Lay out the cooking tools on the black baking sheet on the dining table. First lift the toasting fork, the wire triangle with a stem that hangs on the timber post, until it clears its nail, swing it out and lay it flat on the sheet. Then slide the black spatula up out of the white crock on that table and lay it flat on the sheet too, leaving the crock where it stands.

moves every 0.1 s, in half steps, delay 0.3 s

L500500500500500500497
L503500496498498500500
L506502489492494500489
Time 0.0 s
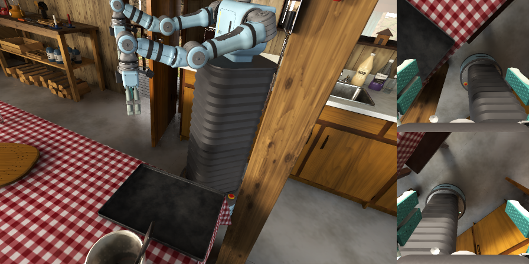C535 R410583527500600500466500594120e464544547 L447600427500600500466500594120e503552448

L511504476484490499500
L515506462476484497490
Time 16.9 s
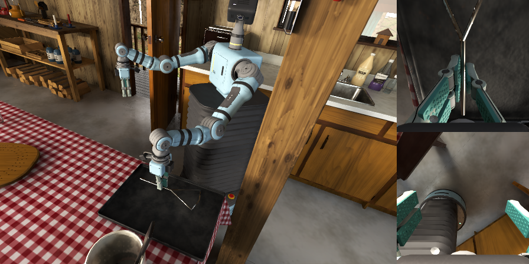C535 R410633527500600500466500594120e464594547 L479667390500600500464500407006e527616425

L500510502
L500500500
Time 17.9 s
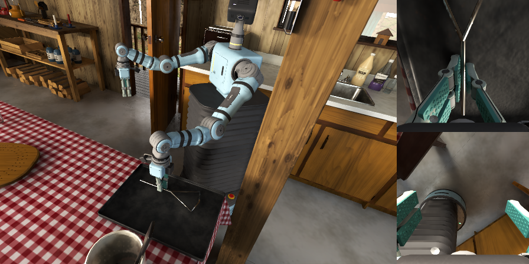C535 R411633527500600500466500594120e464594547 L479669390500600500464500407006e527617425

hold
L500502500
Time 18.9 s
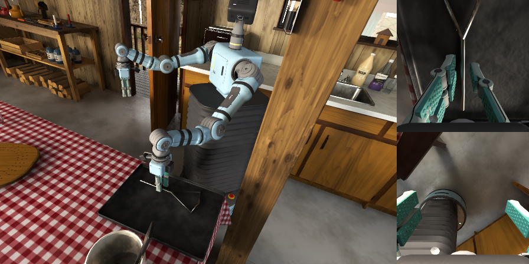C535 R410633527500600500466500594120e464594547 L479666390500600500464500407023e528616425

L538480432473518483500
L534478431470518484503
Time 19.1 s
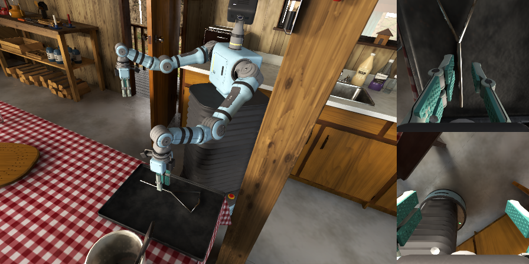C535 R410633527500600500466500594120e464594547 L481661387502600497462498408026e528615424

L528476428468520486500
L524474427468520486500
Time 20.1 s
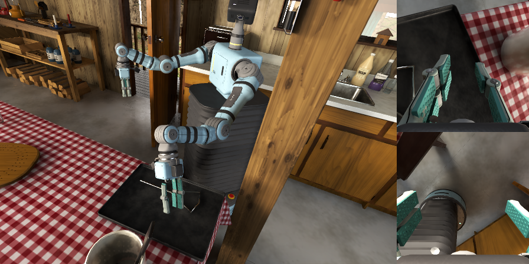C535 R410633527500600500466500594120e464594547 L493646352515582444430469436038e531613420

L491448451468522488500
L490446457470522488500
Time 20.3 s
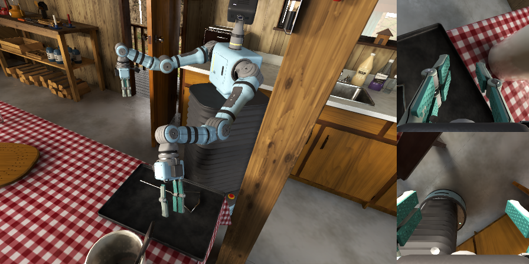C535 R410633527500600500466500594120e464594547 L494640344514572432422465447041e531613419

L489444461470520488500
L487444463468520488500
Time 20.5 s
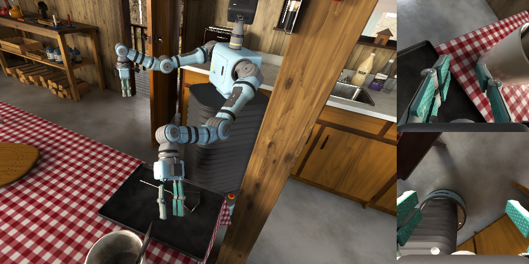C535 R410633527500600500466500594120e464594547 L493636339512565425418464455041e532612419

L482444468468520488500
L481442472468520486500
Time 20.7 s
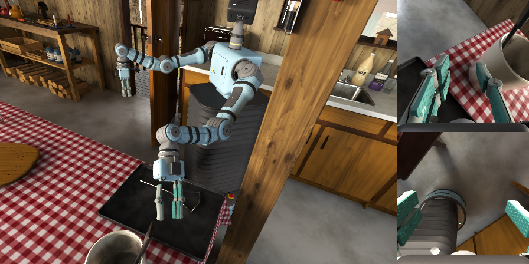C535 R410633527500600500466500594120e464594547 L492630335509557418413464465041e532612418

L480442476470520486500
L481446480472520486500
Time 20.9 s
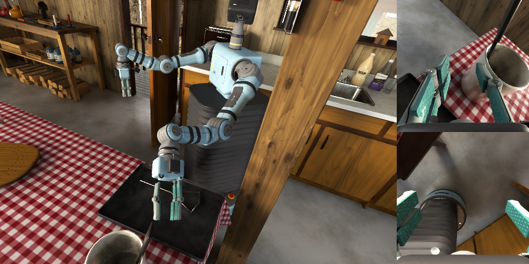C535 R410633527500600500466500594120e464594547 L490623330504545411409465478041e533612418

L484460487478516490500
L489474494485510493500
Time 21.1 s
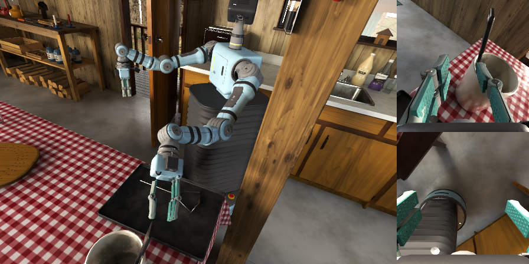C535 R410633527500600500466500594120e464594547 L488618327501537407406468486041e533612417

L494486497
L498496500496502499500
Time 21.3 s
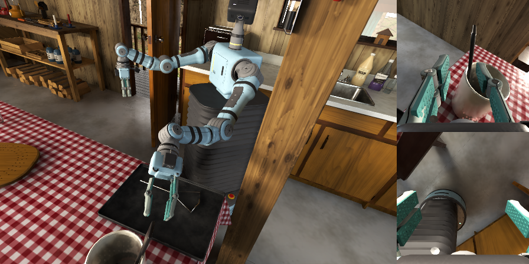C535 R410633527500600500466500594120e464594547 L486612325496528404404472496041e534612417

hold
hold
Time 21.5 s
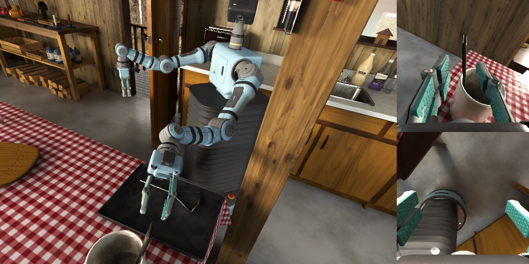C535 R411633527500600500466500594120e464594547 L485609324493522403403474501041e534612417

L500502488
L500504478500498502500
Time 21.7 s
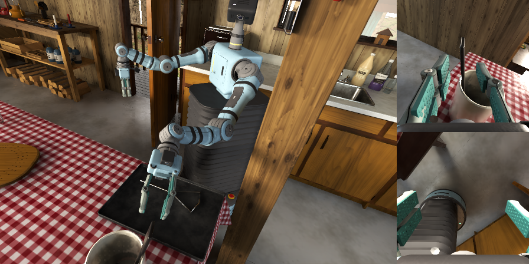C535 R410633527500600500466500594120e464594547 L485609324493521403403475502041e534612417

L498506467
L497508461500498500500
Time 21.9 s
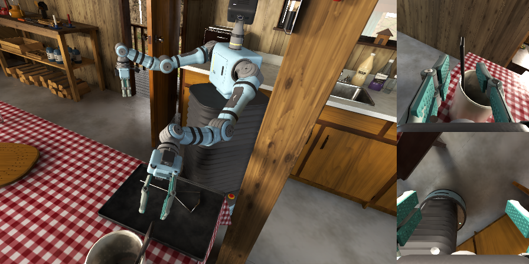C535 R410633527500600500466500594120e464594547 L485609324492521402403475502041e534612417

L497508463
L498506469
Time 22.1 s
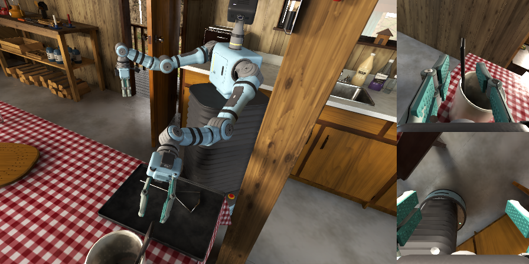C535 R411633527500600500466500594120e464594547 L485609321493521402403474501041e533610416

L498504477
L497504485
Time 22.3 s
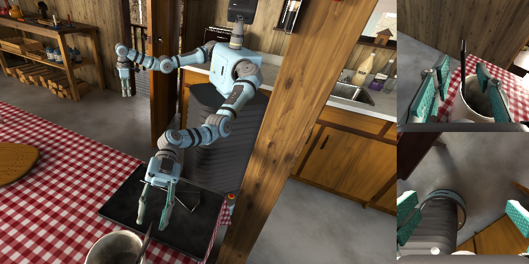C535 R410633527500600500466500594120e464594547 L485610317494520402403474500041e530606415

hold
hold
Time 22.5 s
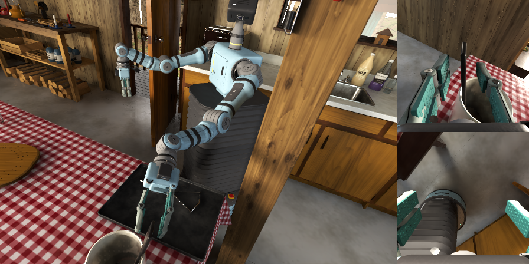C535 R410633527500600500466500594120e464594547 L484611313494520402403475500041e527600415

hold
L500500500502500500460
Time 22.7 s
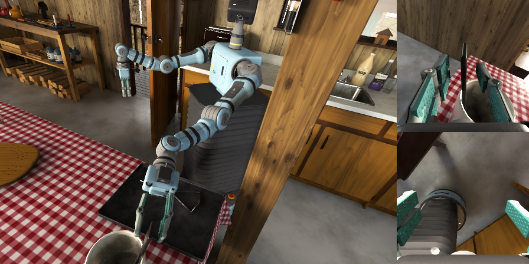C535 R410633527500600500466500594120e464594547 L484612311494520402403475500041e526596414

hold
hold
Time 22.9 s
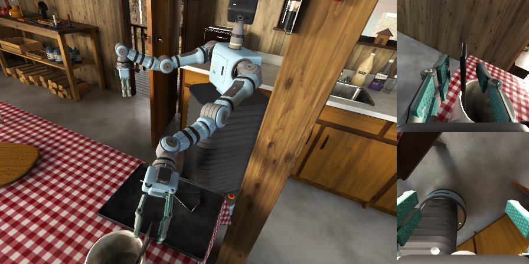C535 R410633527500600500466500594120e464594547 L484612311494520402403474501041e525595414

hold
hold
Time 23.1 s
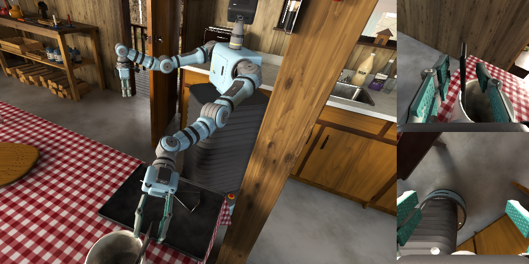C535 R410633527500600500466500594120e464594547 L484612311494521402403474500037e525595414

hold
hold
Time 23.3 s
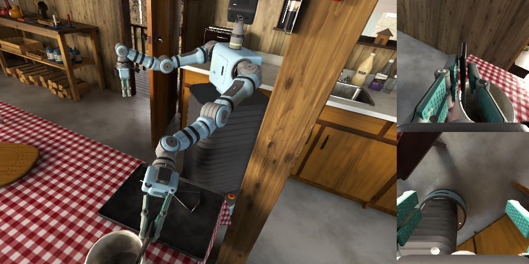C535 R410633527500600500466500594120e464594547 L484612311494521402403474500007e525594414

hold
hold
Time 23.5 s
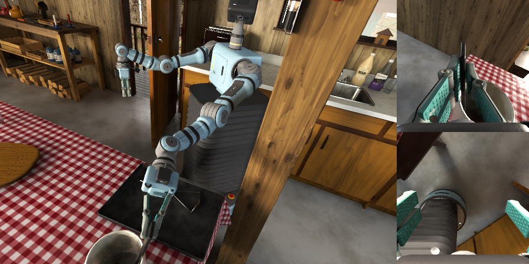C535 R410633527500600500466500594120e464594547 L484612311494521402403474500007e525594414

hold
L502498500
hold
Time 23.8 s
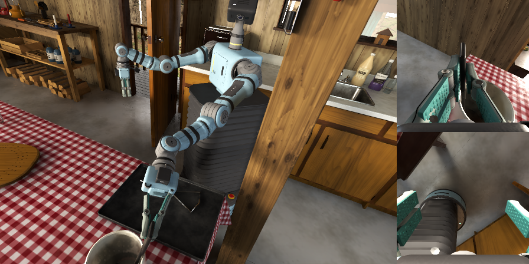C535 R410633527500600500466500594120e464594547 L484612311494521402403474500007e525594414

hold
L506484501
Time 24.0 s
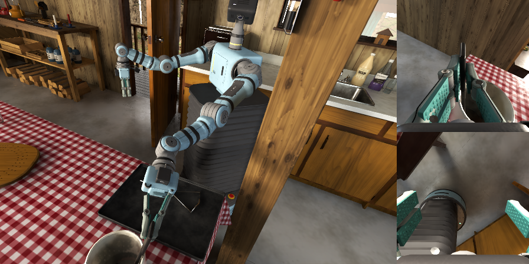C535 R410633527500600500466500594120e464594547 L484612311494521402403474500007e525594414

L508464500
L512438500
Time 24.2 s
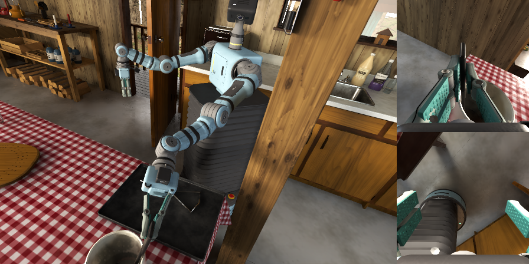C535 R410633527500600500466500594120e464594547 L484612311494521403403474500007e525595414

L516416501
L518404503498500502500
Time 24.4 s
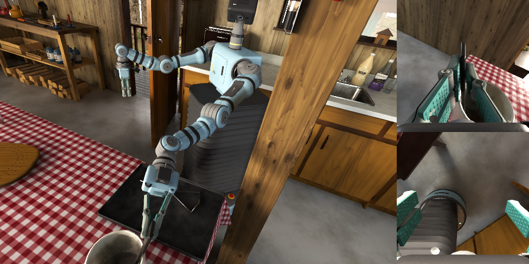C535 R410633527500600500466500594120e464594547 L484611311494522403403474500007e526596414

L518400501
L518400501
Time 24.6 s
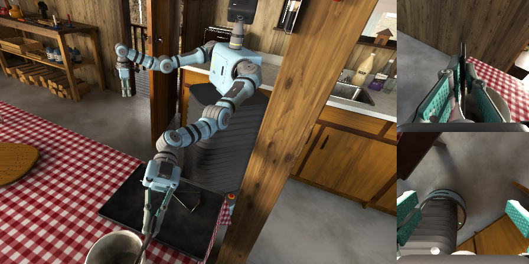C535 R410633527500600500466500594120e464594547 L485604311494522403403474500007e528597413

L518402501498500500500
L520408500499500496500
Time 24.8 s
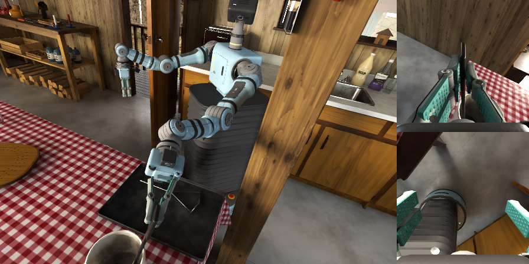C535 R411633527500600500466500594120e464594547 L488591311494522403403474500007e529594411

L523420498498500489500
L523444498496498479500
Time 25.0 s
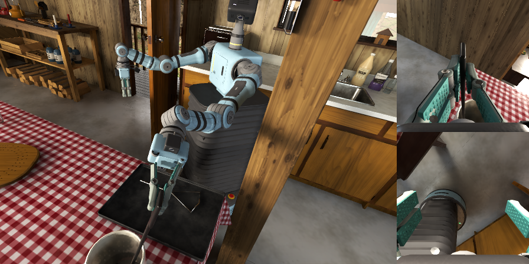C535 R410633527500600500466500594120e464594547 L489583311494522403403474500007e529592410

L521464498495498471500
L512484500497500465500
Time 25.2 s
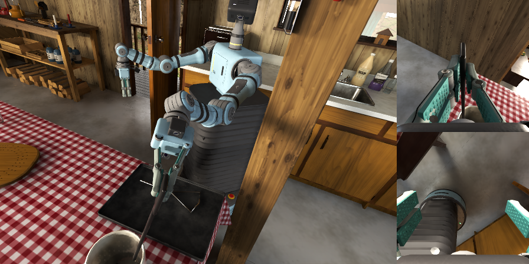C535 R410633527500600500466500594120e464594547 L491573311494522403403476501007e529587409

L503498505499504463500
L492510509501504464500
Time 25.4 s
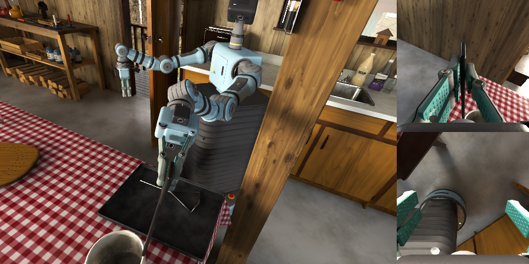C535 R411633527500600500466500594120e464594547 L494567311496521402401483500007e529583409

L486518511503506462500
L479524514503506464500
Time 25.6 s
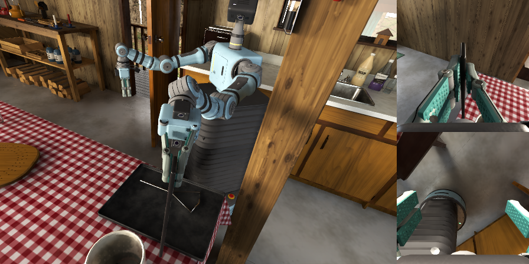C535 R410633527500600500466500594120e464594547 L495565311499521402400500501007e528582409

L474532517503508464500
L468540520505510464500
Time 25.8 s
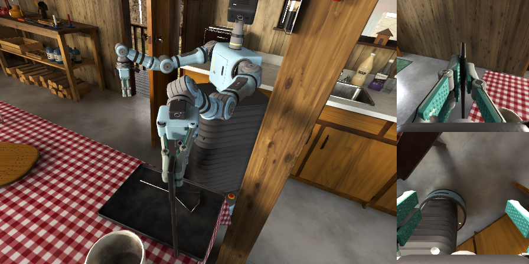C535 R411633527500600500466500594120e464594547 L495566312500521402401511503007e527583410

L465544524505510464500
L462548527505510464500
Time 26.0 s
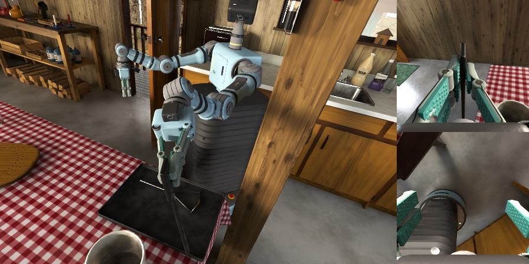C535 R410633527500600500466500594120e464594547 L492568313500522403403524505007e526583411

L462554529507512465500
L459560531507512465500
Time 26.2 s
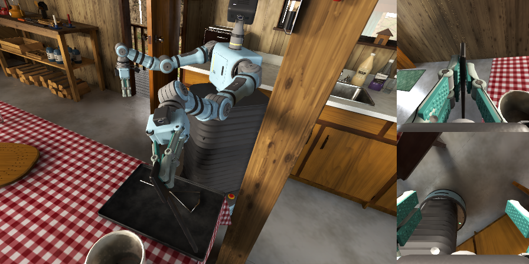C535 R410633527500600500466500594120e464594547 L489573315500524403408538509007e525586412

L459564533506514467500
L458568537506514467500
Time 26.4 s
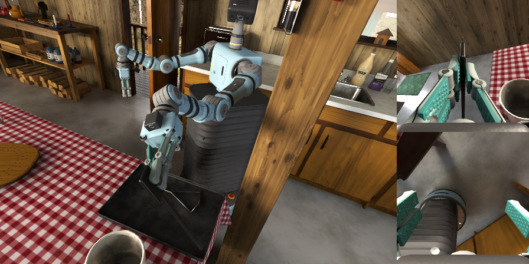C535 R410633527500600500466500594120e464594547 L485578318500525403414550513007e523588414

L458574541509514465500
L461574543508514467500
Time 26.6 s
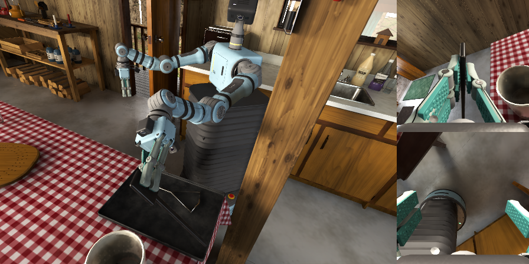C535 R410633527500600500466500594120e464594547 L480585322499528404423561518007e521591416

L462578548508516467500
L464582550508516467500
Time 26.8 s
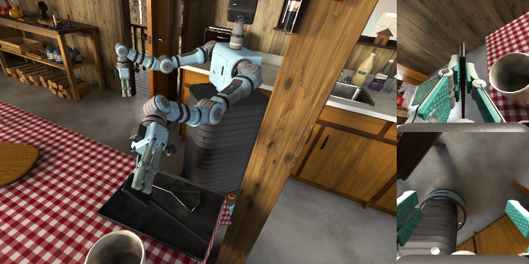C535 R410633527500600500466500594120e464594547 L476592326498530405432570524007e520594418

L465584552510516469500
L469586555510516469500
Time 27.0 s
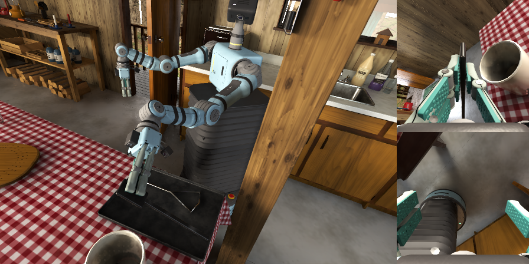C535 R410633527500600500466500594120e464594547 L471601330497533406443577529007e518598421

L473588558510518469500
L476588561510518469500
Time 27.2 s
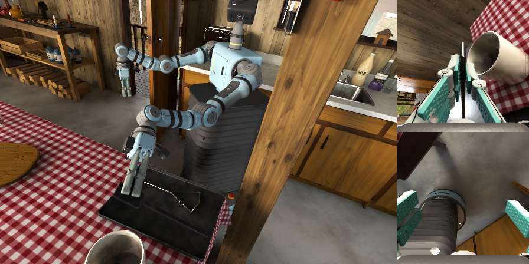C535 R410633527500600500466500594120e464594547 L467610336496537407456583535007e517602425

L480586561510516471500
L484586564509516473500
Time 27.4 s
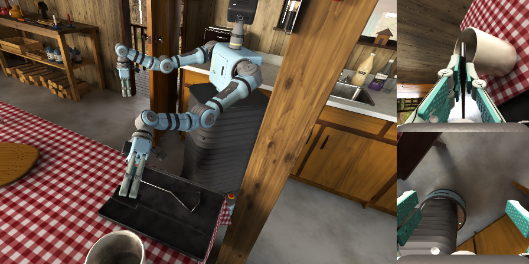C535 R410633527500600500466500594120e464594547 L463619342495541409468586540007e516605428

L487588567509516473500
L491586568511516474500
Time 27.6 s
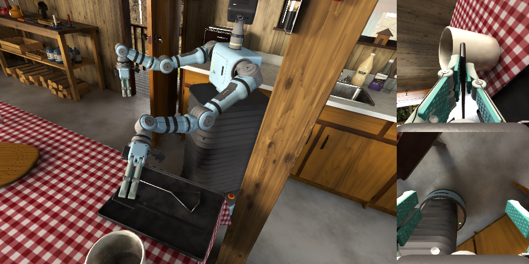C535 R410633527500600500466500594120e464594547 L461629349493544411481587545007e515610432

L493584566511516476500
L496578552508512481500
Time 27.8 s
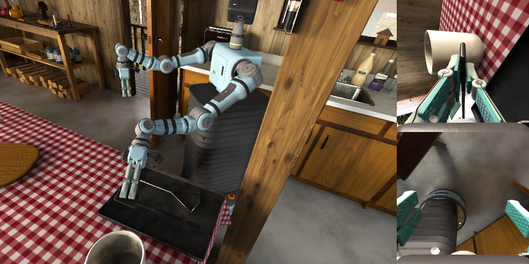C535 R410633527500600500466500594120e464594547 L459639356493548412493587548007e515613436

L499570536507508487500
L501550518505506493500
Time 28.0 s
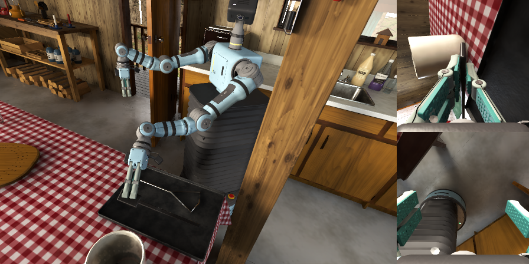C535 R410633527500600500466500594120e464594547 L458648363493552415505586552007e515617440

L499530506
L500514502
